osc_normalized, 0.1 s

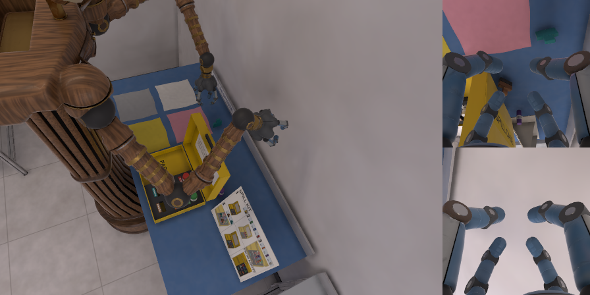R 785 -303 1434, 71 18 -68, 70 -28 65, 52, tips 0 -36 179, 35 0 178, 0 36 179, -36 0 179. L 591 174 1098, 0 -18 -98, 73 68 -13, 59, tips 0 40 179, 39 0 179, 0 -39 179, -40 0 179. Base. Camera 289 -859 2392, 21 46 -86, 97 -24 11

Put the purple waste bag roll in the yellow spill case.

[-0.023, -0.015, -0.070, -0.010, 0.037, -0.028, 0.47, 0.000, 0.000, 0.000, 0.000, 0.000, 0.000, 0.000, 0.000, 0.000, 0.000, 0.000, 0.000, 0.000, 0.000, 0.000, 0.000, 0.000, 0.000, 0.39, 0.000, 0.000, 0.000, 0.000, 0.000, 0.000, 0.000, 0.000, 0.000, 0.000, 0.000, 0.000, 0.000, 0.000, 0.000]
